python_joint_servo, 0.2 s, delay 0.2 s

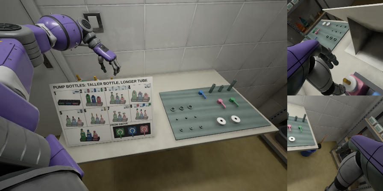R joints 95 84 -39 109 -96 89 -157, 439 -400 408, 0 0 -100, 100 0 0, 96, tips 15 -12 123, 21 106 124, 4 106 125, -13 107 122. L joints 117 74 -107 53 135 -84 -96, 444 513 206, 0 0 -100, -34 94 0, 48, tips 15 -15 125, 23 -78 125, 6 -78 125, -10 -40 66. Torso joints 467. Base. Head 37 46. Camera 134 49 557, 56 42 -72, 60 -80 0
right.servo_j([1.664, 1.459, -0.686, 1.904, -1.669, 1.560, -2.739])
right.gripper.move(0.096)
right.move_thumb(0.015, -0.012, 0.123)
right.move_index(0.021, 0.106, 0.124)
right.move_middle(0.004, 0.106, 0.125)
right.move_ring(-0.013, 0.107, 0.122)
left.servo_j([2.047, 1.288, -1.863, 0.928, 2.357, -1.473, -1.672])
left.gripper.move(0.048)
left.move_thumb(0.015, -0.015, 0.125)
left.move_index(0.023, -0.078, 0.125)
left.move_middle(0.006, -0.078, 0.125)
left.move_ring(-0.010, -0.040, 0.066)
torso.move(0.467)
base.move(0.000, 0.000, 0.000)
head.move(0.648, 0.797)

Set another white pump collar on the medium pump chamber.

right.servo_j([1.661, 1.457, -0.688, 1.894, -1.670, 1.556, -2.746])
left.servo_j([2.047, 1.284, -1.863, 0.930, 2.356, -1.470, -1.667])
left.move_thumb(0.016, -0.015, 0.125)
left.move_ring(-0.010, -0.040, 0.065)
base.move(0.014, -0.013, 0.000)
